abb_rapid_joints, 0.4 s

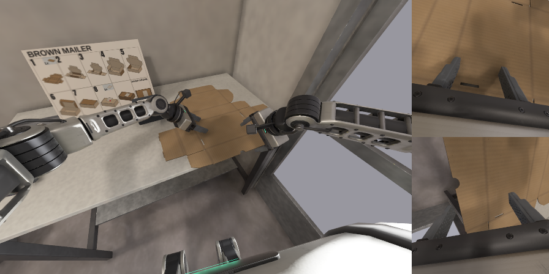R joints 48 73 -61 131 -127 66 -49, 413 -249 911, 49 13 -86, 81 30 50, 97. L joints 73 14 -90 64 109 -39 135, 550 -88 876, 14 -73 -67, -98 -19 0, 70. Torso joints 410. Base. Head -12 48. Camera 117 -16 1281, 66 -14 -74, -21 -98 0
T_ROB_R: MoveAbsJ [48.1,73.2,-60.8,131.5,-126.7,66.5,-49.3], vmax, fine, tool0;
T_ROB_R: g_MoveTo 97.0;
T_ROB_L: MoveAbsJ [72.5,13.7,-89.9,64.2,108.7,-39.1,134.9], vmax, fine, tool0;
T_ROB_L: g_MoveTo 69.9;
Set_torso [409.6];
Set_base [0.0,0.0,0.0];
Set_head [-12.0,47.9];

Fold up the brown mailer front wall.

T_ROB_R: MoveAbsJ [45.2,75.1,-60.6,134.3,-133.3,64.1,-39.3], vmax, fine, tool0;
T_ROB_R: g_MoveTo 100.0;
T_ROB_L: MoveAbsJ [71.5,12.7,-89.6,62.5,108.7,-38.9,133.8], vmax, fine, tool0;
